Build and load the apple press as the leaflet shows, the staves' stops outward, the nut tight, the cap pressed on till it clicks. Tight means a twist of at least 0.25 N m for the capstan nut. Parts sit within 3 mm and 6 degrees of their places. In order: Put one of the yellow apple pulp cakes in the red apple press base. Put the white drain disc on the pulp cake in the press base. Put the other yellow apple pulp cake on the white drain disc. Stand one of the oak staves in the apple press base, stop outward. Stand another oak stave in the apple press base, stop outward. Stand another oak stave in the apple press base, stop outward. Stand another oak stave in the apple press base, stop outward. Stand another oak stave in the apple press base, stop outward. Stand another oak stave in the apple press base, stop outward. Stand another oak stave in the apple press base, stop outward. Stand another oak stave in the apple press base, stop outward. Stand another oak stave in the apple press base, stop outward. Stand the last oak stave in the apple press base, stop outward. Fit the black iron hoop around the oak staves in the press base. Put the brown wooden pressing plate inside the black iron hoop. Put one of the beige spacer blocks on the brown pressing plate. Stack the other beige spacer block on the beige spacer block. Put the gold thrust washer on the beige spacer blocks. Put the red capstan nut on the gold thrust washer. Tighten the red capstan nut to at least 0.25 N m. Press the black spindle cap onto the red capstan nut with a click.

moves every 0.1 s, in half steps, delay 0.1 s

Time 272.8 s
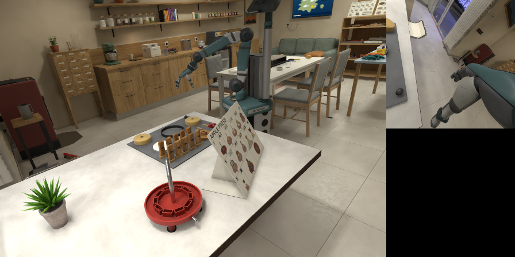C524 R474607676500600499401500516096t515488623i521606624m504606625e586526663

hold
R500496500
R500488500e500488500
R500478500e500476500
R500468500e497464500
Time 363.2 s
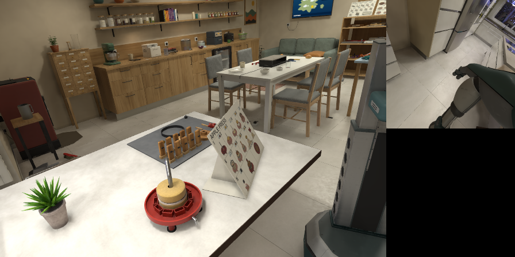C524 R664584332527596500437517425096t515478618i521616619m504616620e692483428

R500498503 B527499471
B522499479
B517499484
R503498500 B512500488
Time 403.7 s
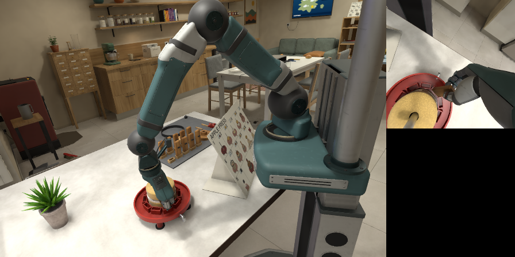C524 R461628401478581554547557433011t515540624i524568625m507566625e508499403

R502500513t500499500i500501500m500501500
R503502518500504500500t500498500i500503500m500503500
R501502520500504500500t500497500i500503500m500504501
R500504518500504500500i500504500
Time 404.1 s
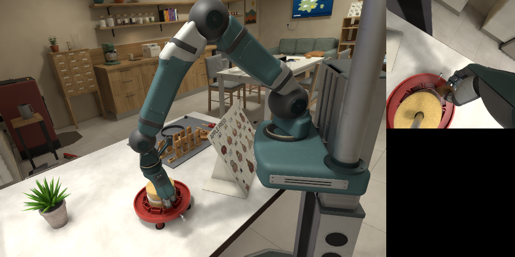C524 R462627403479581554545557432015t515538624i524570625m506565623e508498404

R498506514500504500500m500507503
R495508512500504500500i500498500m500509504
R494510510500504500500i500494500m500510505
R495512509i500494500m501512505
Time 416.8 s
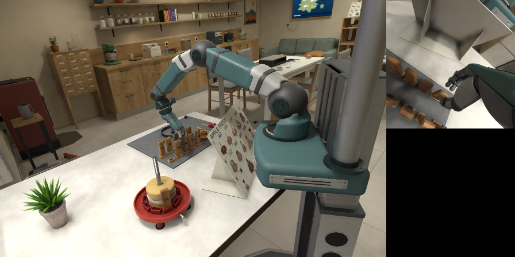C524 R466630512489597522565524428028t515525624i523568625m506568625e507526469

R500516500
R500530500499498499500t500505500i500496500m500495500
R500536500
R499532501i500496500m500495500
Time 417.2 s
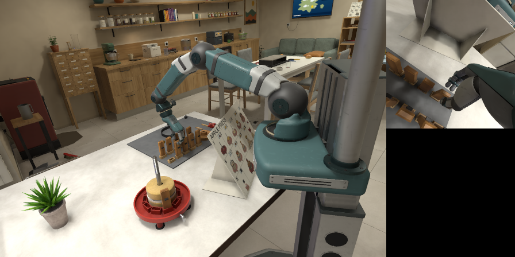C524 R465634512489597521565523428024t515527624i523566625m506566625e506528470

R500520500t500504500i500496500m500495500
Rt500504500i500496500m500495500
Rt500504500i500496500m500495500
Rt500504500i500495500m500495500
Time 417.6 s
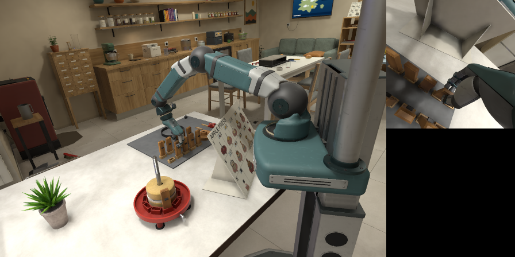C524 R465637512489597521565523428012t515533624i523561625m506560625e505531471

Rt500499500i500495500m500499500
Rt500499500i500495500m500501500
Rt500503499i500499500m500498499
Rt501509498i500499499m500496499
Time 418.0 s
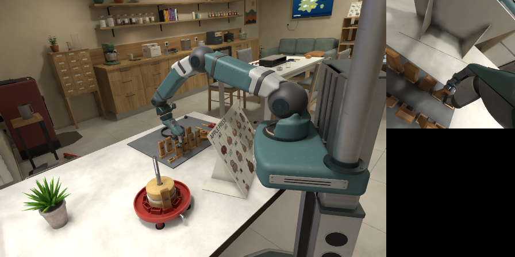C524 R465637512489597521565523428012t515531625i524557626m506559626e505531471

Rt501514496i499497498m500493497
Rt501515496i499495498m499493497
Ri499494498
Rm499493497
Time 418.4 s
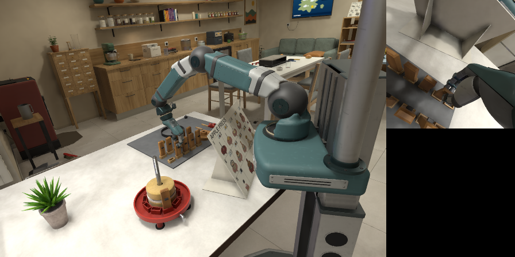C524 R465637512489597521565523428008t515535624i524558625m506558625e505531471

R500498500t501512496
R501494499t501511496i499495498m500494497
R503490497t501510497m500494498
R503488497t501509498
R503488497i499496499m500495498
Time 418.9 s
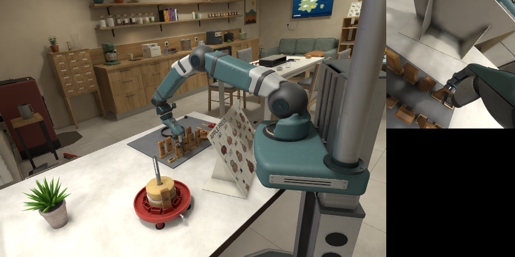C524 R466636512489597521565523428008t515534624i524557625m506558625e506530470

R503490497
R503488497t500509497
R501474499
R500458497
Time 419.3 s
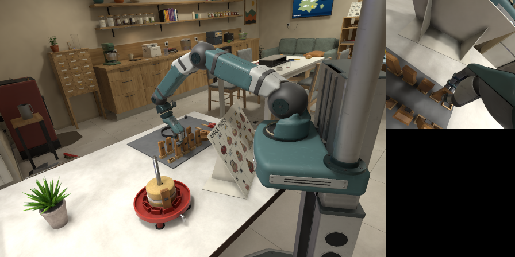C524 R466634511489597521565523428008t516534625i523558625m507558626e506527470

R495450488503502500500t500508498
R490454472506506500500t500507498
R480466447511508499500
R470478425516512500500
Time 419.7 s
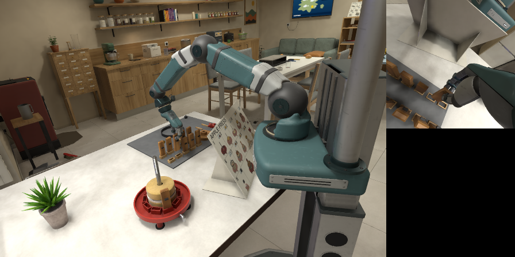C524 R465625508489597524564525427008t516534624i523558625m507558626e508520466

R462484405518516500500
R455484391520520502500
R453482381522522506500
R453480378520522507500
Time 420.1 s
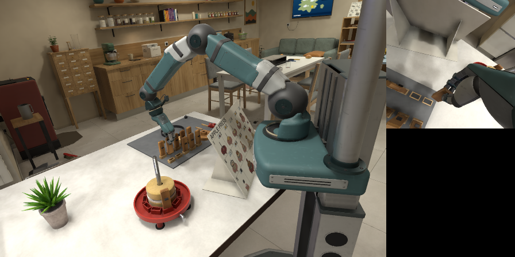C524 R457620489492592537555535424008t516534624i523558625m507558626e505511453

R453480381519522509500
R452480382516522512500
R452480382513524512500
R452480382512526513500
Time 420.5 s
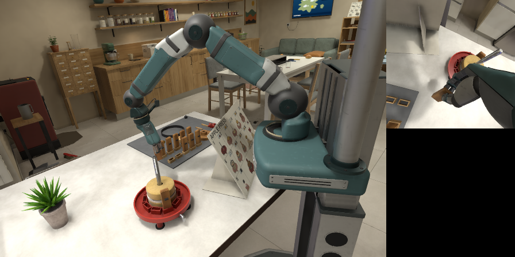C524 R446615460494585553537551422008t516534624i523558625m507558626e503504433

R450480381511526515500
R453480381508528515500
R467480377505528515500
R484480373504530517500
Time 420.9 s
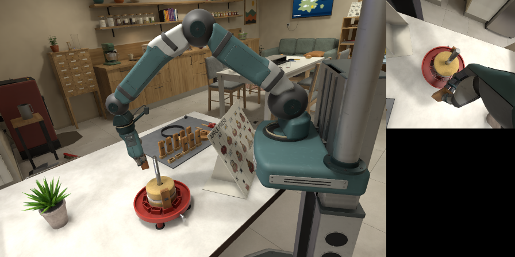C524 R437612438496581559519558421008t516534624i523558625m507558626e503503423

R509480375501528517500
R531480378498526517500
R548480388497522513500
R556484397495518512500
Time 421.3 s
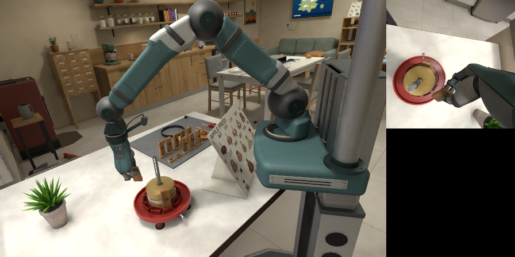C524 R439607408499580560493559420008t516534624i523558625m507558626e511495409

R553490416495514509500
R544500435496512507500
R532524464496510504500
R521548489497508503500
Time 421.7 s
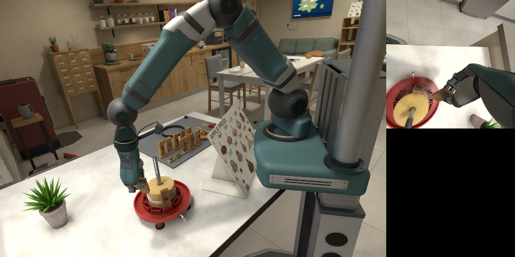C524 R450606392500582557481556419008t516534624i523558625m507558626e517491404

R510562506499506501500
R507564514500504500500
R505556515500504500500
R502542510
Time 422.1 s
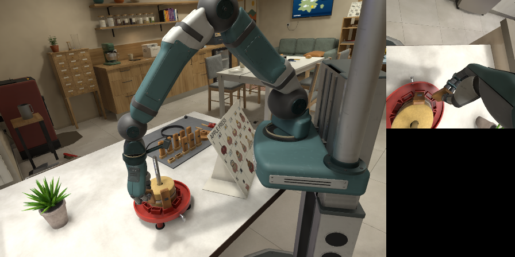C524 R452617393502583556478555420008t516534624i523558625m507558626e513494403

R500520506
R501506501500500500500
hold
hold
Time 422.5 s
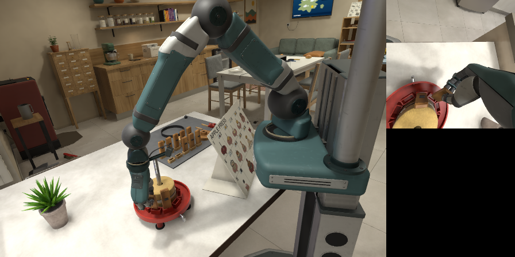C524 R452623394502583556477555420008t516534624i523558625m507558626e510497403

hold
R498504506500502500500
R497506513500506500500
R497508516500508500500
R498508514500506500500
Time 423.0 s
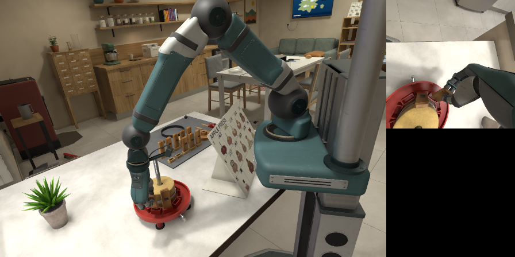C524 R452624395503583556475555420008t516534624i523558625m507558626e510497404

R499512510500504500500
R500514503
R501510496500498500500
R501504490
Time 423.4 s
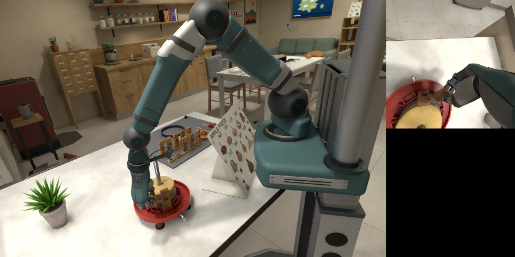C524 R452626397505583556473555421008t516534624i523558625m507558626e508498404

R505500491500498500500
R510500495
R507504501
R503506503
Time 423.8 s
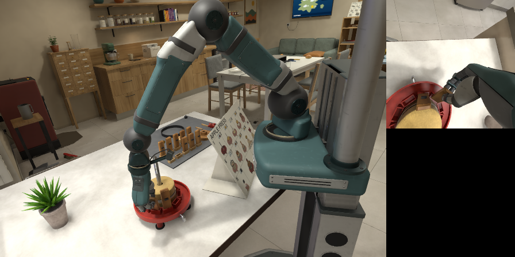C524 R453627396505583556474555421008t516534624i523558625m507558626e508498404

hold
R500502500
hold
hold
R499500504t500504499i500498499m500497499
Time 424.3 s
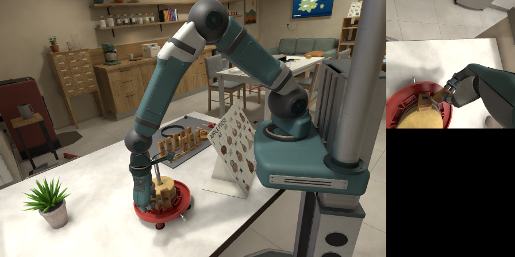C524 R453627396505583556474555421008t516534624i523558625m507558625e508499404

R498500509500502500500t501500500i500501500m500500501
R495500512500504500500t500498500i500502500m500502500
R492502515500504500500t500496500i500504500m500505500
R491502516500504500500t500493500i500508500m500508499
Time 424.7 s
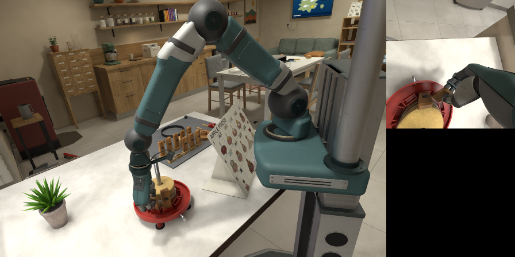C524 R452627397505583556473555421011t516533625i524559625m507559626e508499404

R493500517500504500500t500495500i500506500
R496500520500506500500t500498500
R499502523500506500500m499501500
R501504523500504500500
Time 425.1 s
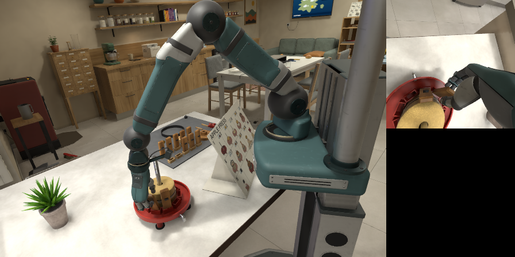C524 R451628401507583556470555422023t516527625i524565625m507566625e507499406

R504504520500504500500
R504504517500504500500
R502504513
hold
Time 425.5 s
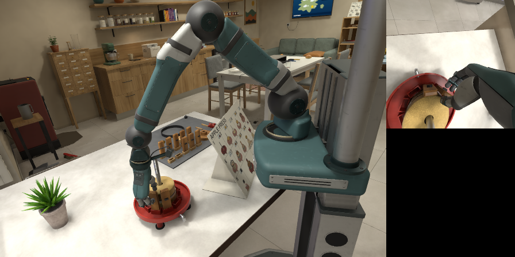C524 R452629405509583555467555423023t516528625i524565625m506566625e506499408

hold
hold
R501496501t499496500i500504500m500503500
R501490501
R500474500
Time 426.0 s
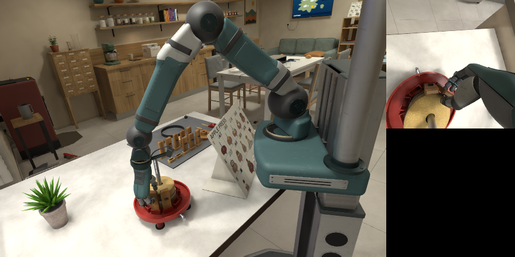C524 R452629406509583556468555423024t516527625i524566625m506567625e506499409

R499458499t500500499i501500500m501500500
R498446493t500501500i500499500m500499500
R496444489
R486452498499512499500
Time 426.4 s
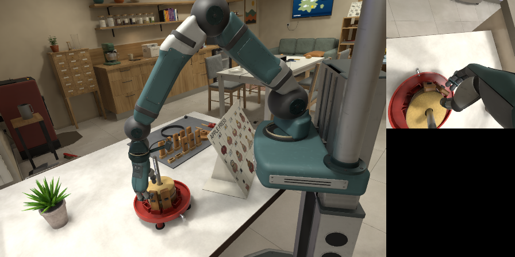C524 R452621405509583555468555423029t515525624i524569625m507569625e511495409

R475464516498532496500
R463482545495558493500
R455498569495578490500
R450506587495590490500
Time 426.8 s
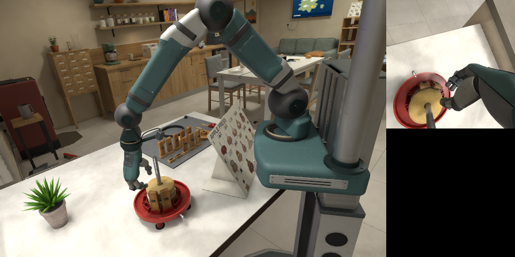C524 R447613410528583548448555435028t515525625i524568625m506568625e509496414

R449506594497596492500
R456506595497598492500
R466506596497600492500
R477506595498598493500
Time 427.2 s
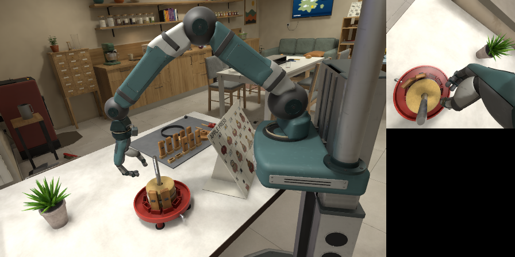C524 R439614426555581519423558474028t515525625i524568625m506568625e503503422

R493506593499598492500
R510506589501598490500
R521508585501598490500
R531508583502598491500
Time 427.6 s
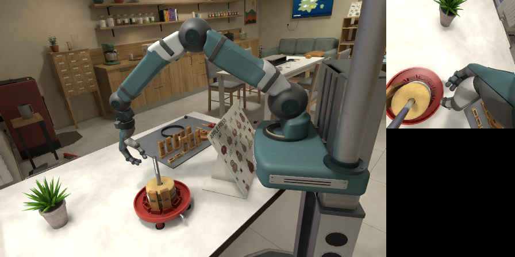C524 R437615444559577476429564531028t515525625i524568625m506568625e500508434

R539506580504600490500
R543504578503600487500
R544506577503598487500
R544506577505596486500
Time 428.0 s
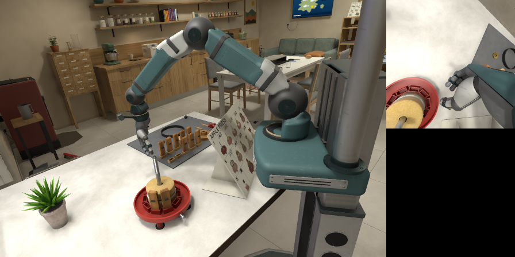C524 R443616460533574442473567570028t515525625i524568625m506568625e504507444

R545506572506596484500
R545504572508598485500
R544504571509598484500
R542504570509596481500
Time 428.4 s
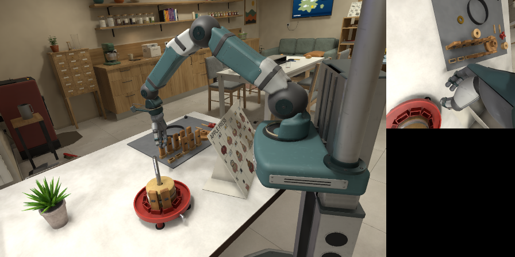C524 R452618477495576435533563570028t515525625i524568625m506568625e509506452

R542506570509596478500
R542506570510596477500
R541504568513596477500
R538504569513596477500
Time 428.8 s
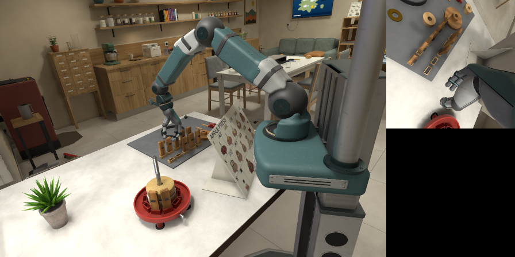C524 R460619493466582455580551532028t515525625i524568625m506568625e513508460

R537504570513596474500
R536506572512594471500
R534508570512590471500
R529520561513578474500
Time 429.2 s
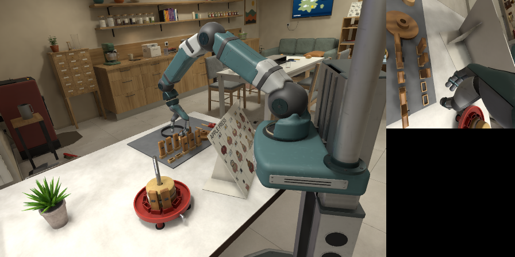C524 R469620510463592489591533474028t515525625i524568625m506568625e515513468

R521532548510562480500
R512542529506538487500
R502542510
R500528500501504499500
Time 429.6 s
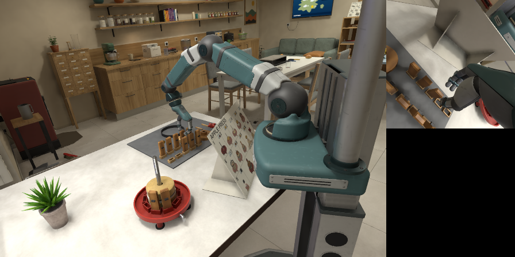C524 R475626522478597510575523438028t515525625i524568625m506568625e514523475

hold
hold
hold
R500516500501498501500
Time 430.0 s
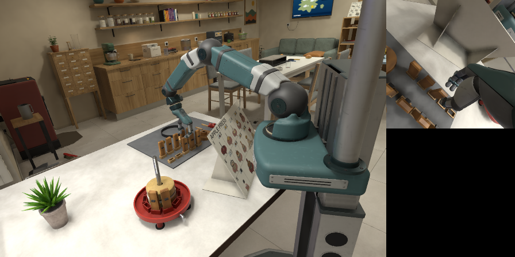C524 R475630522479597511574523436028t515525625i524568625m506568625e513526476

R501530499t500506500i500496500m500495500
R501536499
R500532500t500506500i500495500m500495500
R500520500t500505500i500495500m500495500
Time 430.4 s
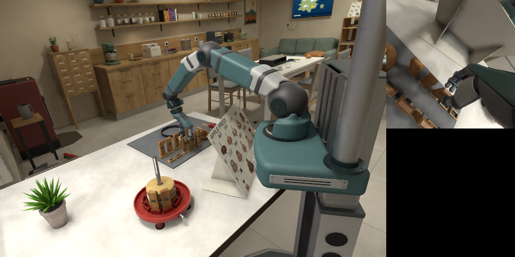C524 R475636522478597511574524437019t515530625i524565625m506564625e513528476

Rt500505500i500495500m500495500
Rt500505500i500495500m500495500
Rt500505500i500495500m500495500
Rt500503499i500499500m500499500
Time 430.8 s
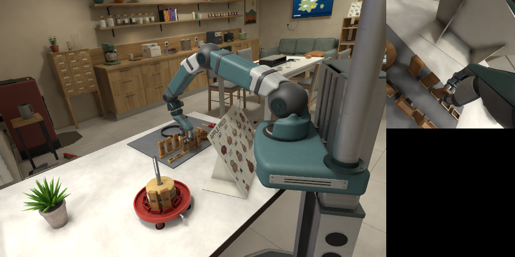C524 R475637522478597511574524437010t515534625i524560626m506559626e512530477

Rt501508497i499498499m500497498
Rt501513495i499496498m500496497
Rt501514495i499494498m500494497
Ri499493497m500493497
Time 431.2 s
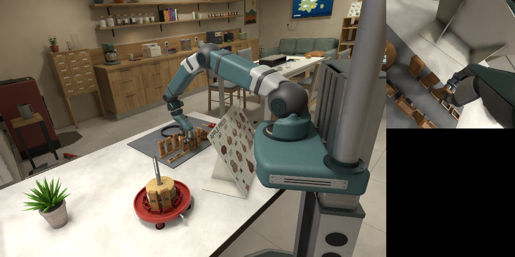C524 R475637522478597511574524437008t516536624i524560626m506559625e512530477

hold
hold
R501494499t501511497m499494498
R501488496t500510497i499495499m499495498
R499486492
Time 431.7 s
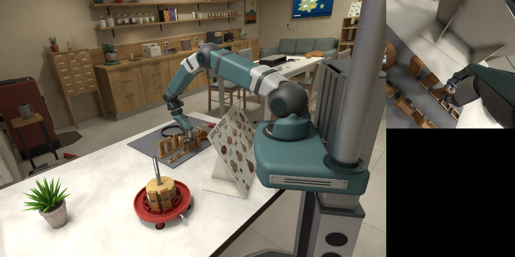C524 R475636521478597511574524437008t515536624i524559625m506558625e512528476

R496490489500498500500t500509497m500496498
R498492490
R500488494
R501474496t501508498i500496499
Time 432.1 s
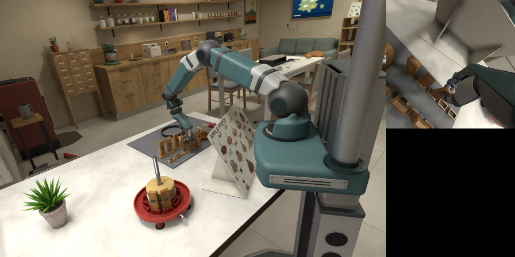C524 R474634519478597511574524438008t515536624i524559625m507559625e512527475

R500460497499498501500
R502452491496488504500
R505454483492474509500
R506466466488452516500
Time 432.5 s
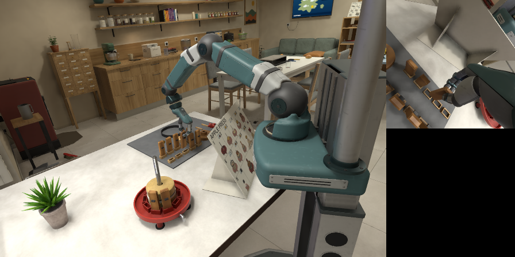C524 R475625517474596506579525444008t515536624i524559626m507559625e515519472

R507480453484432524500
R507490444482418527500
R506490442479412527500
R505490440479410527500
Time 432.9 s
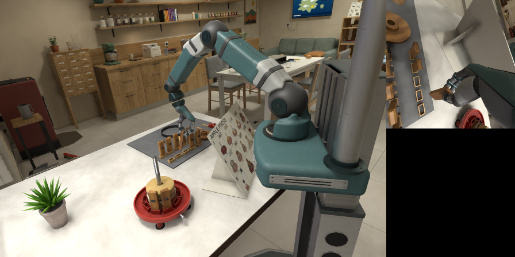C524 R476622505462589476592537490008t515536624i524559626m507559625e518509467

R504490442480408525500
R502490440480408525500
R501490442482408524500
R501490442482408524500
